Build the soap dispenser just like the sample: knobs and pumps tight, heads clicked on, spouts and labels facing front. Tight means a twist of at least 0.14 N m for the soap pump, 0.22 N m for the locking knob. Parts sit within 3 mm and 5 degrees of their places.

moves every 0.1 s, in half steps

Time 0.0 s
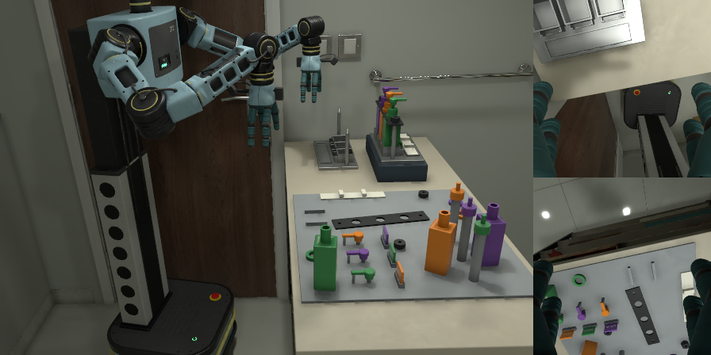C525 R494610547500600500523500597112t519434631i519566631m481566631r481434631e431583515 L534616658500600500477500403112t519566631i519434631m481434631r481566631e481589705

R497498501 L497498501
B503498496
B509491487
B518482474
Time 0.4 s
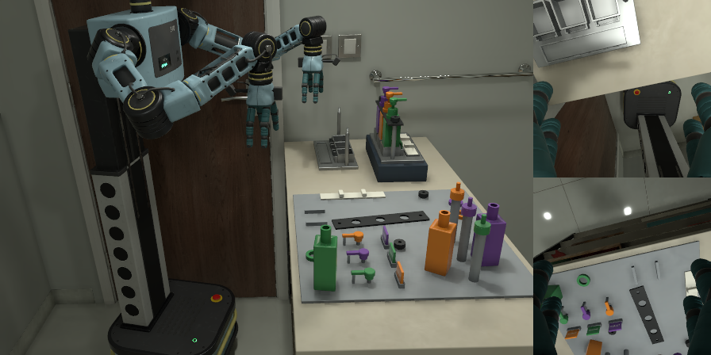C525 R494609543500600499525501597112t519434631i519566631m481566631r481434631e431583512 L536616653500600499475499403112t519566631i519434631m481434631r481566631e484589702

R502504490 B526473461
B533465450
B539458442
B543454436
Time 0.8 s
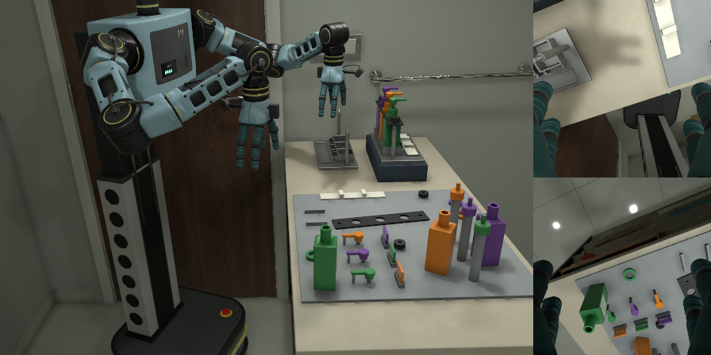C525 R490610508500600500540500592112t519434631i519566631m481566631r481434631e423583491 L549616610500600500460500408112t519566631i519434631m481434631r481566631e502589671

B544452433
B543452433
B542454436
B539459441
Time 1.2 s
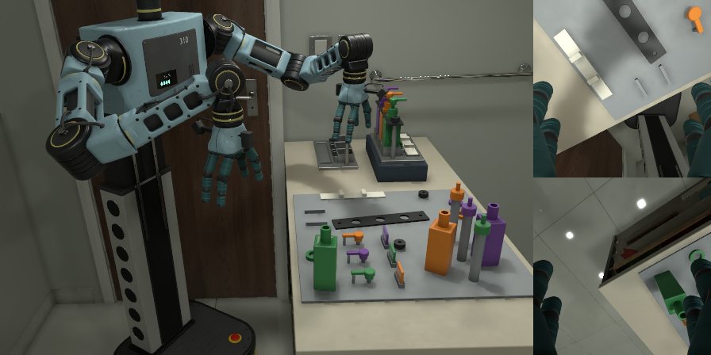C525 R477610468500600500557500582112t519434631i519566631m481566631r481434631e408583464 L554616556500600500443500418112t519566631i519434631m481434631r481566631e520589626

B533465449
B526472460
B519480473
B510490486
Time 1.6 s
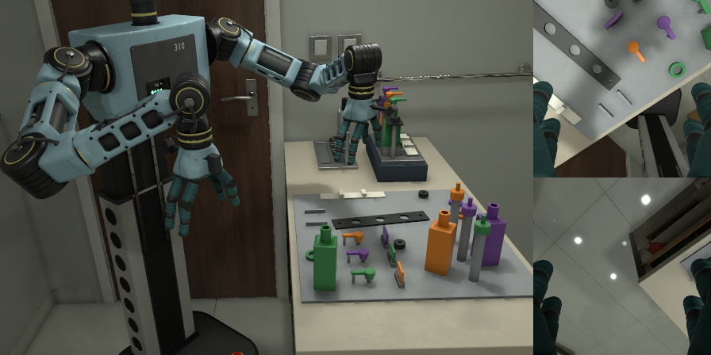C525 R466611446500600500565500576112t519434631i519566631m481566631r481434631e395583448 L552616526500600500435500424112t519566631i519434631m481434631r481566631e527589595

hold
hold
hold
hold
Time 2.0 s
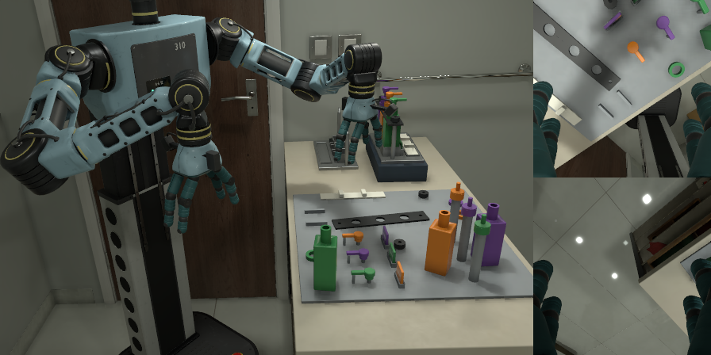C525 R466610448500600499565501576112t519434631i519566631m481566631r481434631e395583448 L553615528500600500435500424112t519566631i519434631m481434631r481566631e528589594

hold
hold
hold
hold
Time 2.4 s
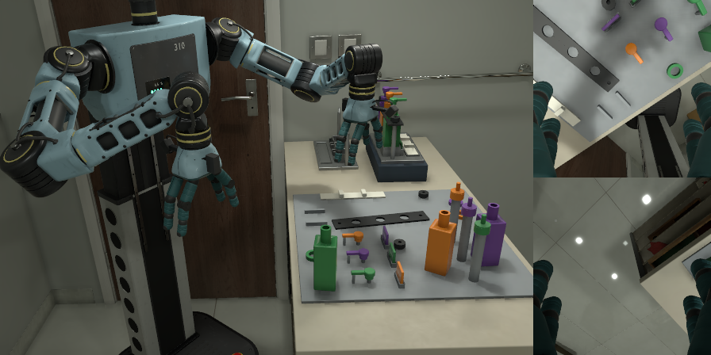C525 R466610447500600500565500576112t519434631i519566631m481566631r481434631e395583448 L553616526500600500435500424112t519566631i519434631m481434631r481566631e527589593

hold
hold
hold
hold
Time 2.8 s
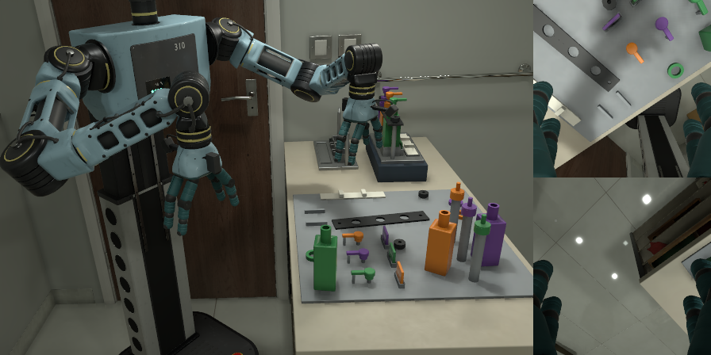C525 R466610447500600500565500576112t519434631i519566631m481566631r481434631e395583448 L553616527500600500435500424112t519566631i519434631m481434631r481566631e527589593

B504500500
B513499500
B525499500
B536498499
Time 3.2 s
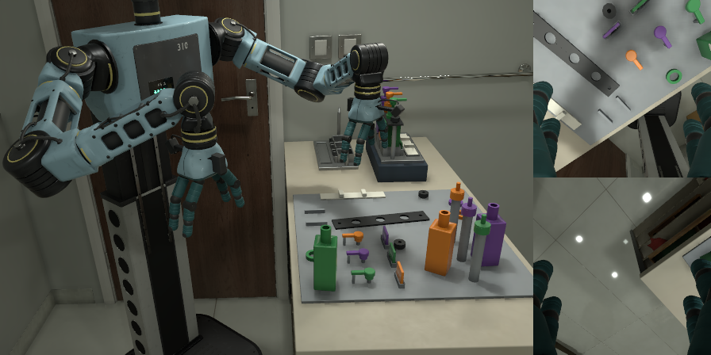C525 R470610443500600499565500576112t519434631i519566631m481566631r481434631e399583444 L557615523500600500435500424112t519566631i519434631m481434631r481566631e531589589

B541498499
B541498499
B537498500
B528498500
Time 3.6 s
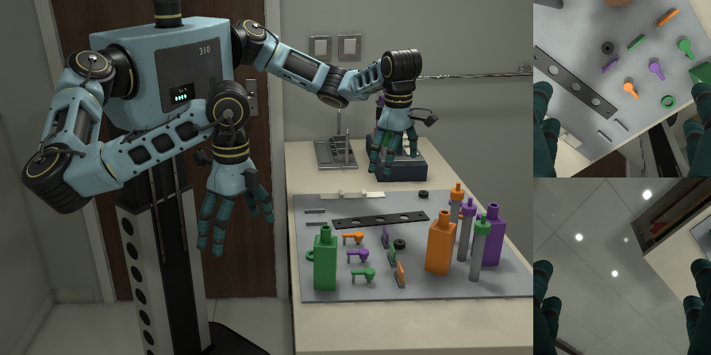C525 R483611431499600500565500576112t519434631i519566631m481566631r481434631e411583432 L570616510500600500434500424112t519566631i519434631m481434631r481566631e544589578

B515499500
hold
hold
hold
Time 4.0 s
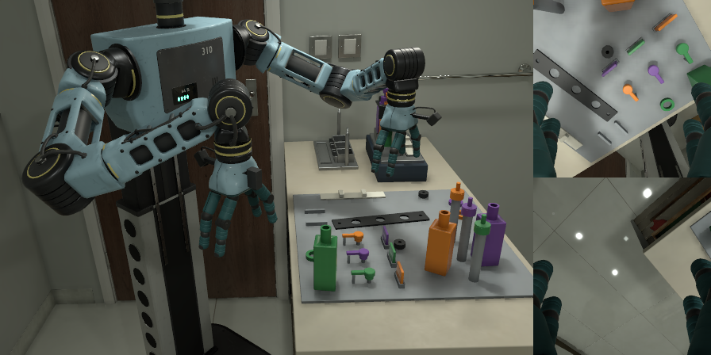C525 R484610429500600500565500576112t519434631i519566631m481566631r481434631e413583430 L571615509500600500434500424112t519566631i519434631m481434631r481566631e546589575

hold
hold
hold
hold
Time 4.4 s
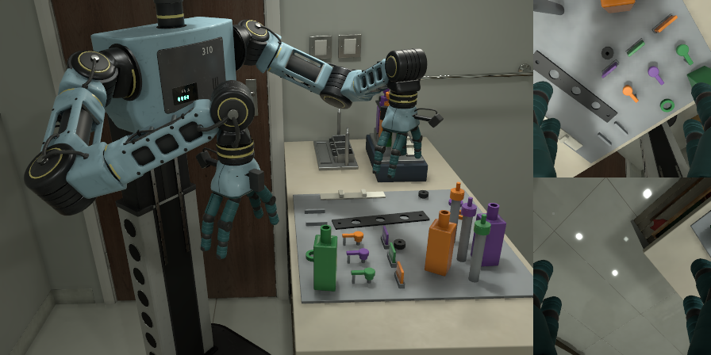C525 R485610429500600500565500576112t519434631i519566631m481566631r481434631e414583430 L572616508500600500434500424112t519566631i519434631m481434631r481566631e546589575

hold
R497500503
R499508502e504510500 L499508502e500508496
R500524500e504526500 L500526500e500524496
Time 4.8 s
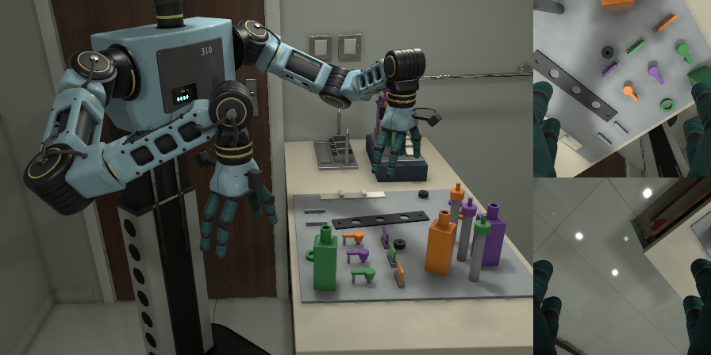C525 R484611429500600500565500576112t519434631i519566631m481566631r481434631e413584430 L571616509500600500435500424112t519566631i519434631m481434631r481566631e546590575

R499542502e502542501 L500544500e500542496
R499558502e500554500 L497558501e498552499
R497564501e499556502 L497562501e498556499
R497558501e502556501 L497558503e498554499
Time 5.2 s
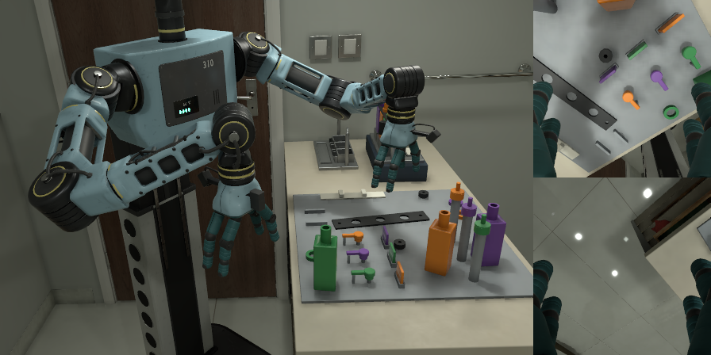C525 R485621429500600500565500576112t519434631i519566631m481566631r481434631e413592430 L571626508500600500434500424112t519566631i519434631m481434631r481566631e546598575

R497552501e502552501 L499552504e499552497
R497550501e502550501 L499550504e501550498
R499548502e503550499 L499548502e501550496
R499550502e504554500 L499552502e501552496
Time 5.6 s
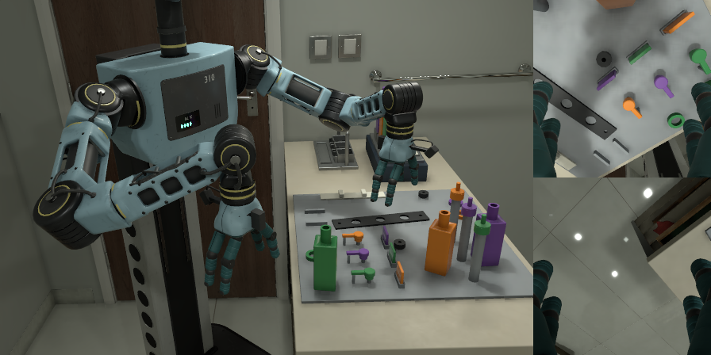C525 R484628429500600500565500576112t519434631i519566631m481566631r481434631e413600430 L571634508500600500434500424112t519566631i519434631m481434631r481566631e546606575

R499546502e504554500 L497546501e502552494
R497536503e506546500 L497536501e502544494
hold
hold
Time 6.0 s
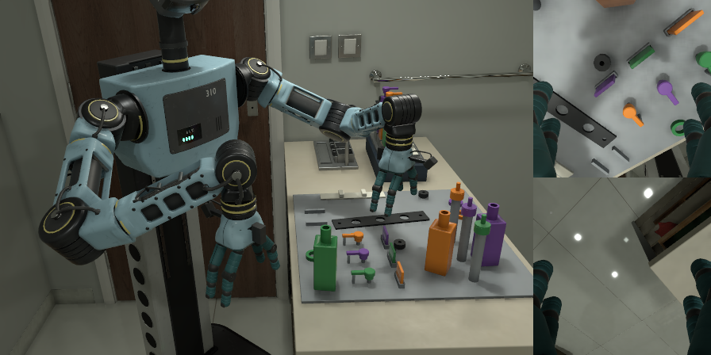C525 R484635429500600500565500576112t519434631i519566631m481566631r481434631e413608430 L571641508500600500434500424112t519566631i519434631m481434631r481566631e546614575

R499500502
hold
hold
L499502504500504500500t500492500i500508500m500508500r500492500
L498504506500510500500t500488500i500512500m500512500r500488500e505492509
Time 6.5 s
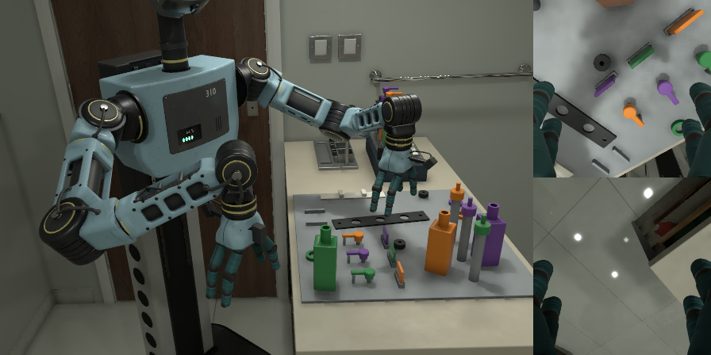C525 R484635429500600500565500576112t519434631i519566631m481566631r481434631e414608430 L571641508500600500434500425112t519565631i519435631m481435631r481565631e546614575

L497506512500518500500t500488500i500512500m500512500r500488500e510486519
L498506516500524500500t500489500i500511500m500511500r500489500e513478527
L496508520500532500500t500489500i500511500m500511500r500489500e513476531
L496512522500538500500t500489500i500511500m500511500r500489500e513476533
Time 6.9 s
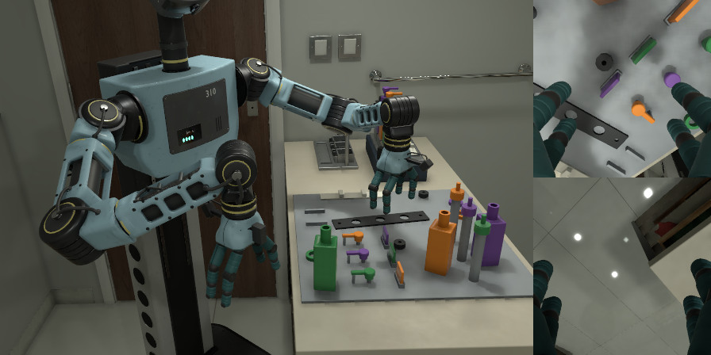C525 R484635429500600500565500576112t519434631i519566631m481566631r481434631e414608430 L571642511500600500423500436080t519547631i519451631m481451631r481549631e548611579

L496514522500542500500t500489500i500511500m500511500r500489500e512476535
L495514524499542502500t500489500i500511500m500511500r500489500e509474536
L495516524499542502500t500489500i500511500m500511500r500489500e508476533
L497518525499542502500t500488500i500511500m500511500r500489500e505482530
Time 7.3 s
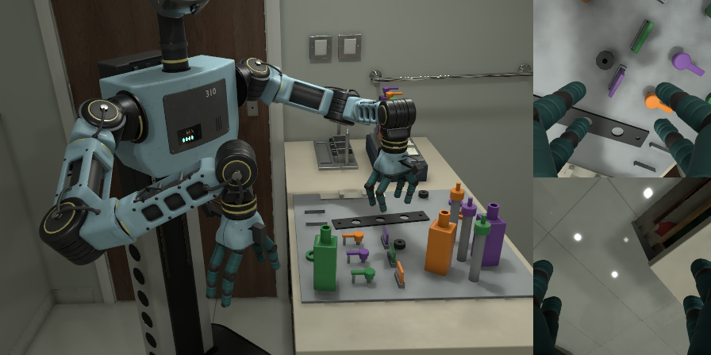C525 R485635429500600500565500576112t519434631i519566631m481566631r481434631e414608430 L571644514500600500411500454058t519536631i519462631m481462631r481538631e550607586

L497524523500542500500t500488500i500512500m500512500r500488500
L498526521500542500500t500494500i500512500m500512500r500488500
L496532520500542500500t500495500i500506500m500506500r500494500
L495538517500542500500i500505500m500505500r500495500
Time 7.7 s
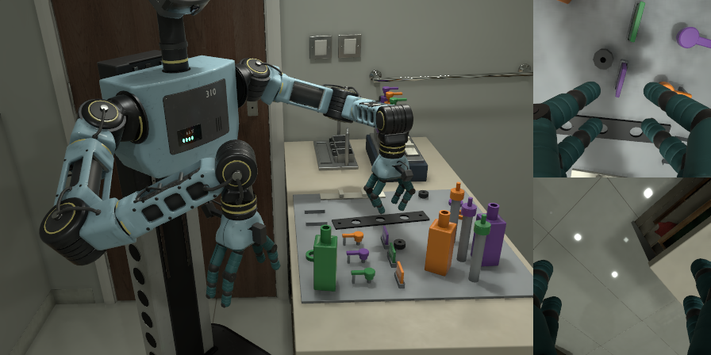C525 R485635429500600500565500576112t519434631i519566631m481566631r481434631e414609430 L570650518500600500402500481035t519525631i519474632m481474632r481526632e550606590

L495546513500538500500t500493498i500508498m500508498r500492498
L496550509500532500500t500499499i500502499m500502499r500498499
L497548507500522500500i500501500m500501500r500499500
L498540506500516500500t500502501
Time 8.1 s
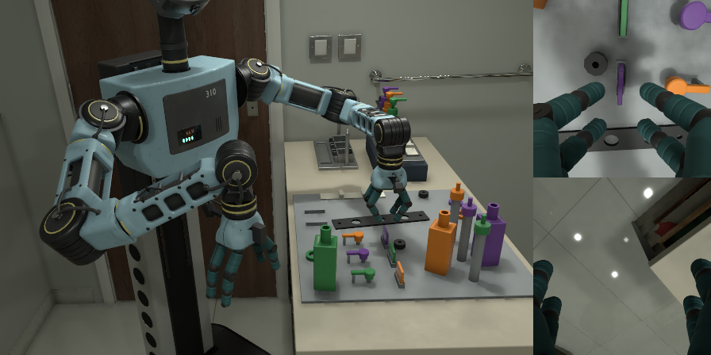C525 R485635429500600500565500576112t519434631i519566631m481566631r481434631e414609430 L570658519500600500400500499029t519523630i519478631m481478631r481522631e549608592

L499526504
hold
hold
L497500501
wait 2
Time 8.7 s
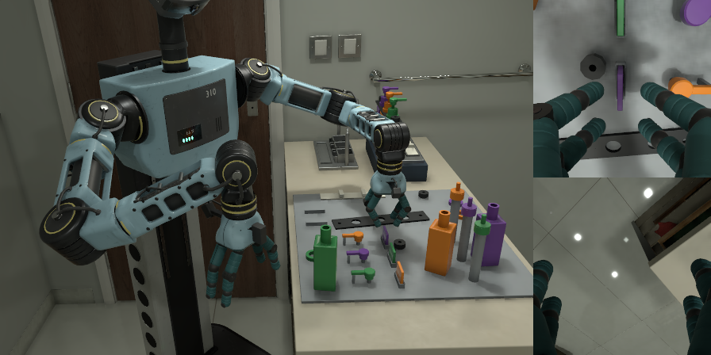C525 R485635429500600500565500576112t519434631i519566631m481566631r481434631e414609430 L570661519500600500400500501030t519523631i519477631m481477631r481523631e548609593

hold
hold
L497498501
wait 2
L499504502
L500510500
L501518498
L501524498
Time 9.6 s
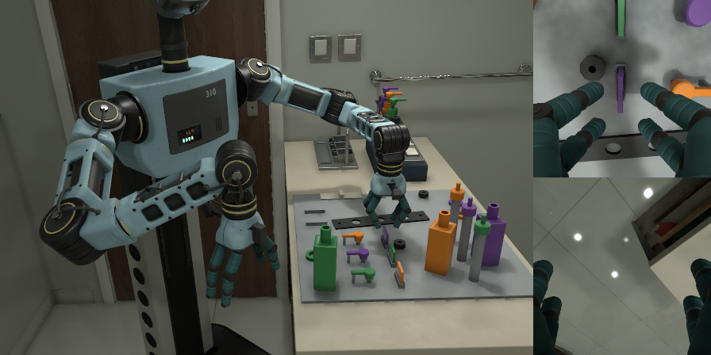C525 R484635429500600500565500576112t519434631i519566631m481566631r481434631e414609430 L570662519500600500400500501030t519523631i519477631m481477631r481523631e548610593

L500528500
L500528500
L498524499
L498518499
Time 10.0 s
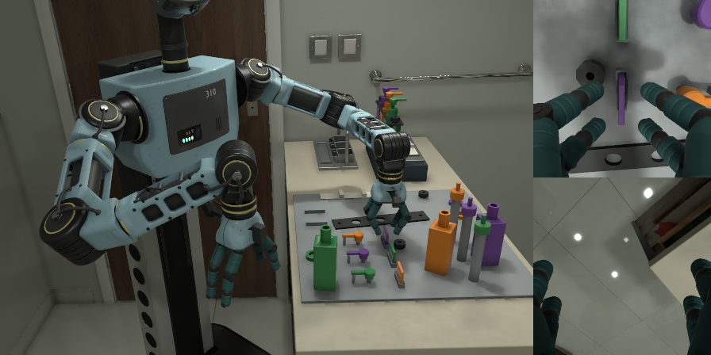C525 R485635429500600500565500576112t519434631i519566631m481566631r481434631e414609430 L570667519500600500400500501030t519523631i519477631m481477631r481523631e548611592

L497512501
hold
hold
hold
hold
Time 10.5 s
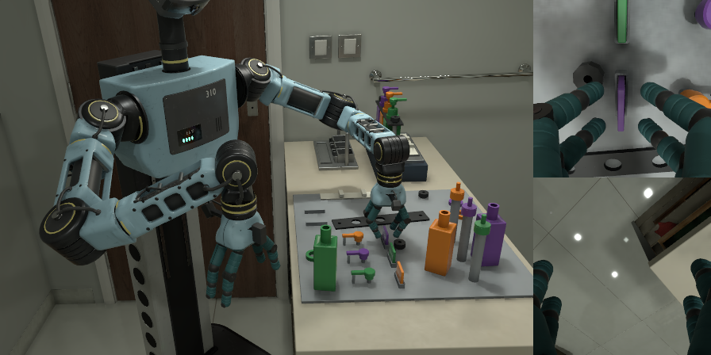C525 R485635429500600500565500576112t519434631i519566631m481566631r481434631e414609430 L570668519500600500400500501030t519523631i519477631m481477631r481523631e547612592

Lt500495500i500506500m500506500r500494500
hold
Lt500494500i500506500m500506500
Lt500494500i500506500m500506500r500494500
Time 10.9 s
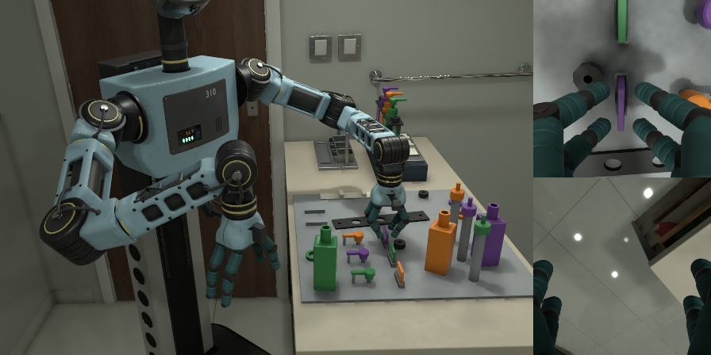C525 R485635429500600500565500576112t519434631i519566631m481566631r481434631e414609430 L570668519500600500400500501019t519517631i519483631m481483631r481518631e547612592

Lt500495500i500506500m500506500r500494500
Lt500494500i500506500m500506500r500494500
Lt500494500i500506500m500506500r500494500
Lt500494500i500506500m500506500r500494500
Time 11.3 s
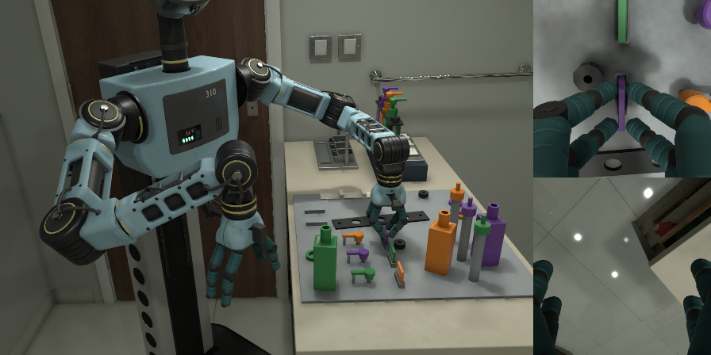C525 R485635429500600500565500576112t519434631i519566631m481566631r481434631e414609430 L570668519500600500400500501005t519510631i519489631m481489631r481511631e547612592

Lt500494500i500506500m500506500r500494500
Lt500499499i500502499m500502499r500499499
Lt500494497i500511495m500510495r500490495
Lt500488493i500519489m500519489r500482490
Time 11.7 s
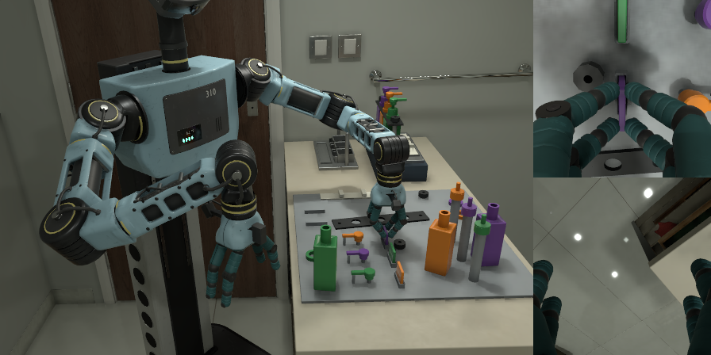C525 R485635429500600500565500576112t519434631i519566631m481566631r481434631e414609430 L570668519500600500400500501002t519509631i519491631m481491631r481509631e547612592

Lt500484491i500524486m500524486r500476486
Lm500523487r500477487
hold
Lt500485493
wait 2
L499484502
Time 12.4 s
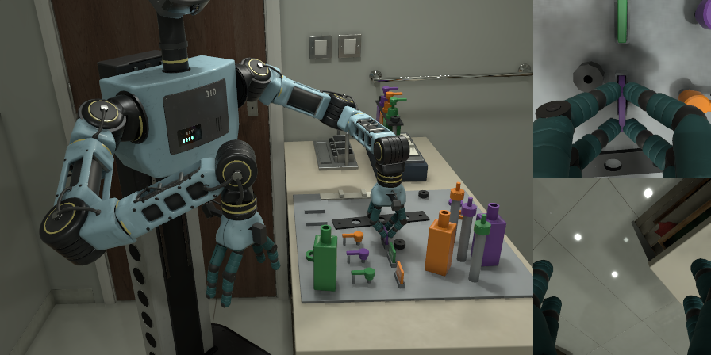C525 R485635429500600500565500576112t519434631i519566631m481566631r481434631e414609430 L570668519500600500400500501000t519508630i519492631m481492631r481508631e547612592

L499470504
L499448504
L497436512
L492436538
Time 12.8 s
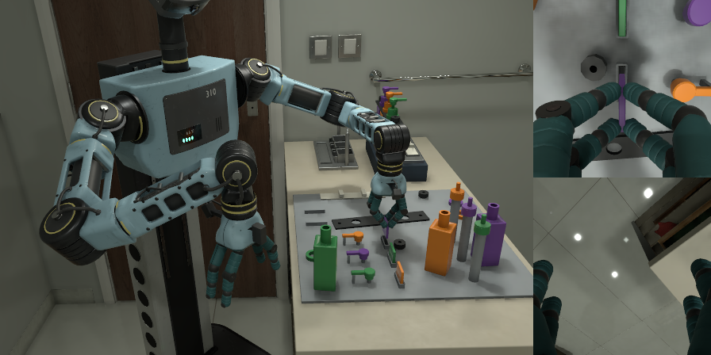C525 R485635429500600500565500576112t519434631i519566631m481566631r481434631e414609430 L570662519500600500400500501000t519508630i519492631m481492631r481508631e548610593

L482446568
L475466595
L473480610e479452606
L472490618
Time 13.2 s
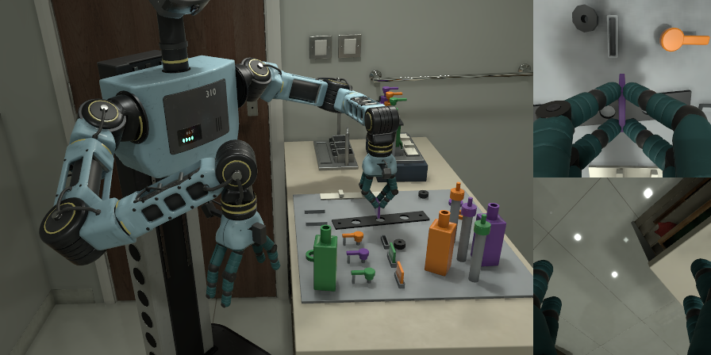C525 R484635429500600500565500576112t519434631i519566631m481566631r481434631e414609430 L567654535501600499400501501000t519508630i519492631m481492631r481508631e547604607

L472492620
L470492619
L468494619
L468494619
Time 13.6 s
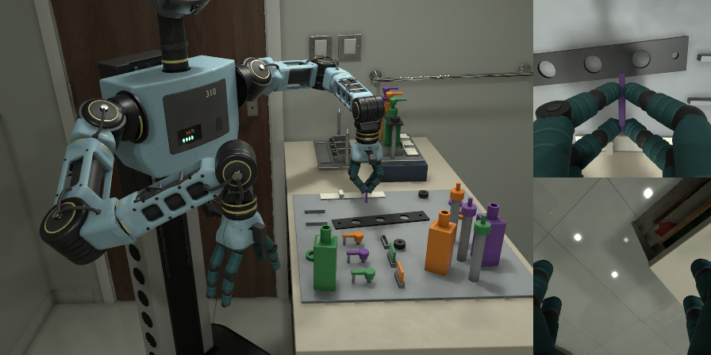C525 R485635429500600500565500576112t519434631i519566631m481566631r481434631e414609430 L562653555501600499400501501000t519508630i519492631m481492631r481508631e539591625

L468496619
L468496619
L467494620
L469492621
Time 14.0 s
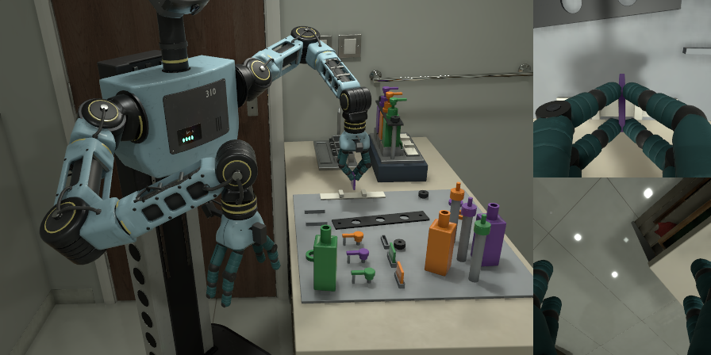C525 R485635429500600500565500576112t519434631i519566631m481566631r481434631e414609430 L557653575501600500400501501000t519508630i519492631m481492631r481508631e526571637

L469490621e404410531
L470490619
L468492619
L468494619
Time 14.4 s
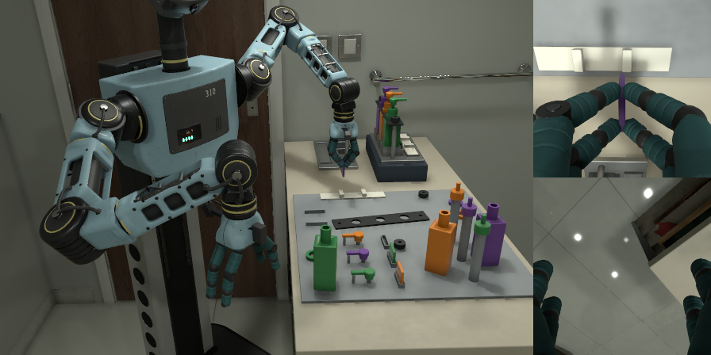C525 R485635429500600500565500576112t519434631i519566631m481566631r481434631e414608430 L552652595500600499400500501000t519508630i519492631m481492631r481508631e509556641

L468496619
L469494617
L469492617
L473494616
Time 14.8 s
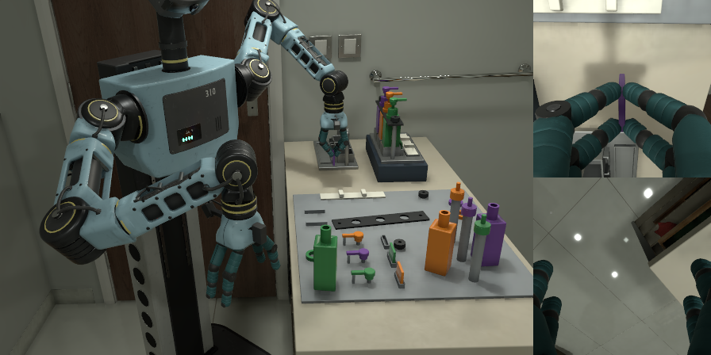C525 R485635429500600500565500576112t519434631i519566631m481566631r481434631e414608430 L548651615500600499400500501000t519508630i519492631m481492631r481508631e495549642

L475496617
L479500617
L483502618
L489506618
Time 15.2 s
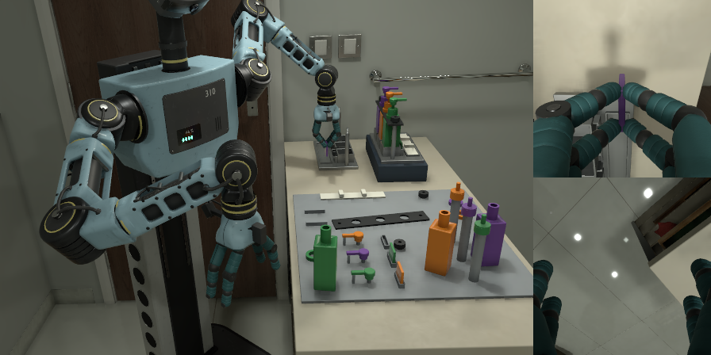C525 R485635429500600500565500576112t519434631i519566631m481566631r481434631e414608430 L545651635500600499400500501000t519508630i519492631m481492631r481508631e485548642

L499510620
L512516617
L526520607
L541524581
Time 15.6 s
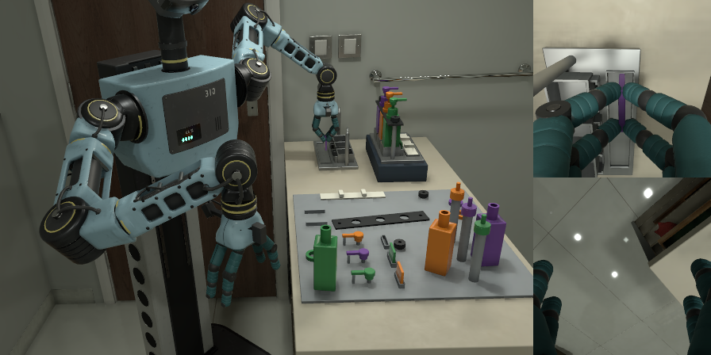C525 R485635429500600500565500576112t519434631i519566631m481566631r481434631e414608430 L546653652500600499400500501000t519508630i519492631m481492631r481508631e484554645

L554526549
L554524521
L547518506
L530510499
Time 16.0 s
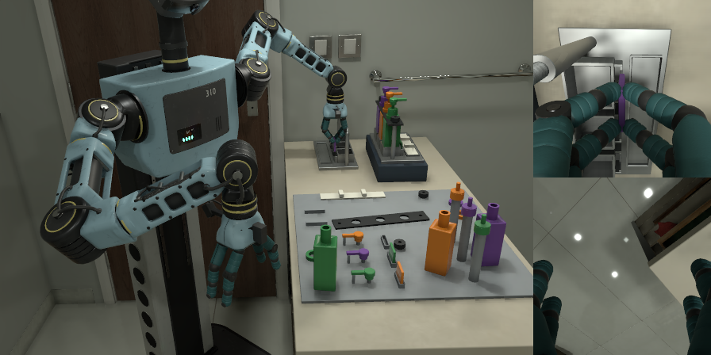C525 R485635429500600500565500576112t519434631i519566631m481566631r481434631e414608430 L556658658499600499400499501000t519508630i519492631m481492631r481508630e492559647

hold
hold
hold
hold
hold
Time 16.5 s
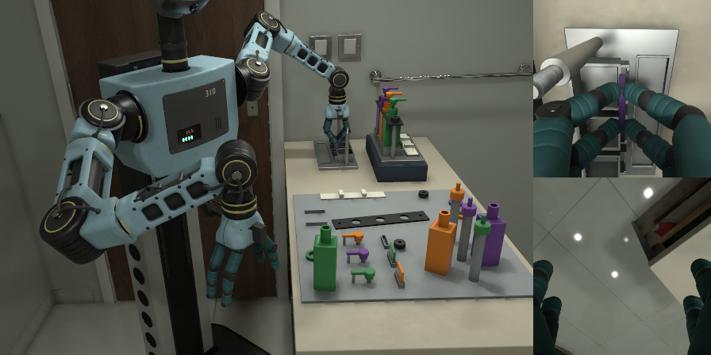C525 R485635429500600500565500576112t519434631i519566631m481566631r481434631e414608430 L557658658500600500400500501000t519508630i519492631m481492631r481508630e494560647

L496500499
L495504496500502500500
L494508498
L494510498
